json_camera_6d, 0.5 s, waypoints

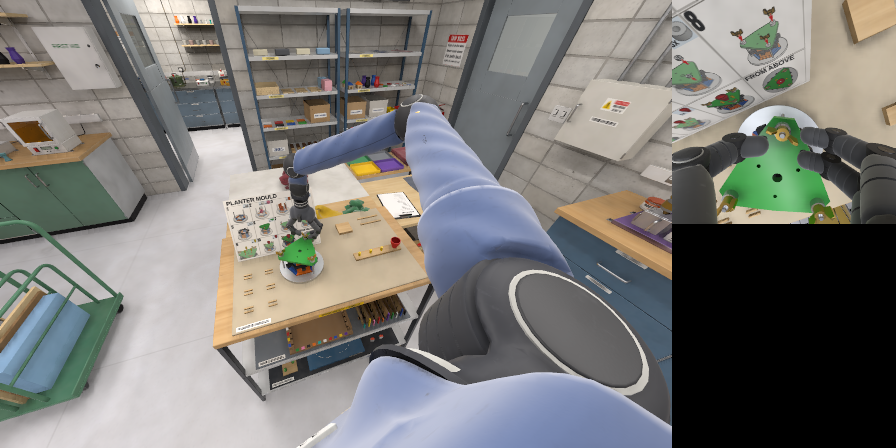R -145 53 1054, 0 76 66, 99 11 -13, 34, tips 0 -29 158, 15 28 160, -15 27 160. Base. Camera 1731, 0 -76 -65
{"arm": {"position": [-0.145, 0.053, 1.054], "rotation": [0.171, -0.646, 0.744, 0.985, 0.110, -0.130], "gripper": 0.034, "thumb": [0.000, -0.029, 0.158], "index": [0.015, 0.028, 0.160], "middle": [-0.015, 0.027, 0.160]}, "base": [0.000, 0.000, 0.000]}

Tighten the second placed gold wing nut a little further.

{"arm": {"position": [-0.145, 0.064, 1.063], "rotation": [0.182, -0.644, 0.743, 0.983, 0.117, -0.139], "gripper": 0.033, "thumb": [0.000, -0.028, 0.159], "index": [0.015, 0.027, 0.160], "middle": [-0.015, 0.026, 0.160]}, "base": [0.000, 0.000, 0.000]}
